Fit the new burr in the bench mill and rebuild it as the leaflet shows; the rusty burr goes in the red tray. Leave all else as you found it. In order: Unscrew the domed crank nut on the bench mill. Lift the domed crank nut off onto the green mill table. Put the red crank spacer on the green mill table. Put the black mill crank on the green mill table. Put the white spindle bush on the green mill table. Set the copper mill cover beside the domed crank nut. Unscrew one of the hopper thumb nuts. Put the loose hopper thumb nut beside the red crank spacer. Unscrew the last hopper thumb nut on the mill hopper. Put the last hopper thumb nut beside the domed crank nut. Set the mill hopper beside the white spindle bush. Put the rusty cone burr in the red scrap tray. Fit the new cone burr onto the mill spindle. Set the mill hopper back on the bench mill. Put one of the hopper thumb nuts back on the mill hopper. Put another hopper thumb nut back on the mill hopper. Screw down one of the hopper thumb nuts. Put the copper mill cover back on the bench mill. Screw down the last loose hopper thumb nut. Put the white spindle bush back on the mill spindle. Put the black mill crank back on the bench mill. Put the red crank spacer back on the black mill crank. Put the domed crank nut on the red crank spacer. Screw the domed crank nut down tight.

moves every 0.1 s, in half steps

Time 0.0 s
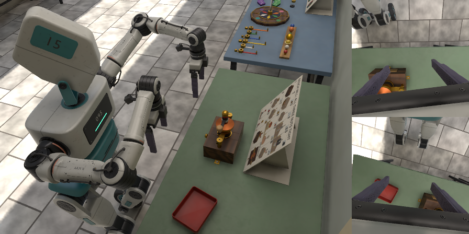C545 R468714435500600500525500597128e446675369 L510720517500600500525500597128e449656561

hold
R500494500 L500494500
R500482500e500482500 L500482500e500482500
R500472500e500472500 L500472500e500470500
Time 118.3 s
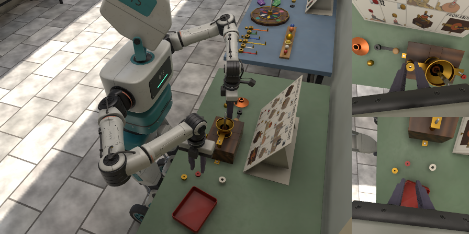C545 R504744417500600500593500463032e442677374 L545743490500600500504500400023e547666565

L502500500500382500500e495482497
L502500500502382500500
L502500500502382500500
L502500500500382500500e495482497
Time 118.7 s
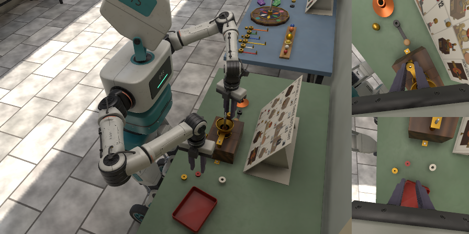C545 R504744417500600500593500463032e442677374 L545743490500600500580500440023e546663564

L501500502500382500500
L500500502502382500500e493480494
L500500502502382500500
L500500502500382500500e493480494
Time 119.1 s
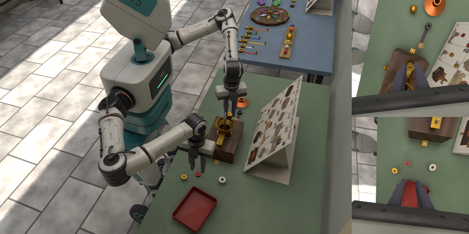C545 R504744417500600500593500463032e442677374 L545743490500600500597500525023e545659564

L500500502500382500500
L500500502500382500500e490476491
L500500502500382502500
L500500500500382502500e490476491
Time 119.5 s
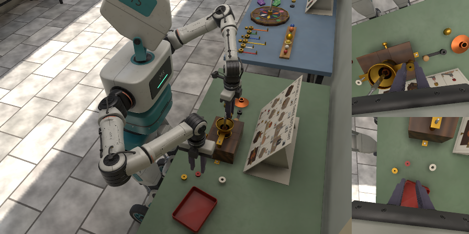C545 R504744417500600500593500463032e442677374 L545743490500600500541500591023e543654562

L500500500500382500500
L500500500500382500500e486472490
L500500500500382500500
L500500500500382500500e484470488
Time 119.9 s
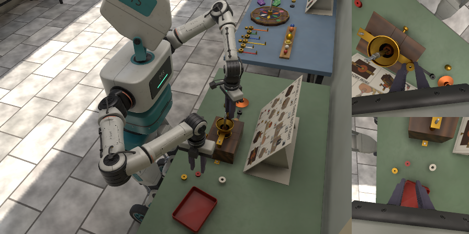C545 R504744417500600500593500463032e442677374 L545743490500600500454500589023e540648560

L500500500500390500515
L500500500500432500509
L500500500500476500500
hold
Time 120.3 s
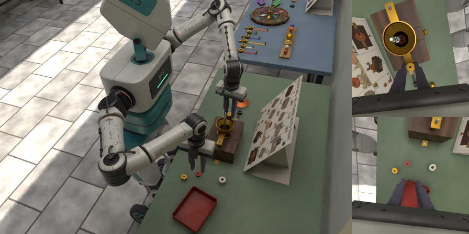C545 R504744417500600500593500463032e442677374 L545743490500600500415500553023e538645558

hold
hold
L500500500500508500500
L500500500500550500500e505510505
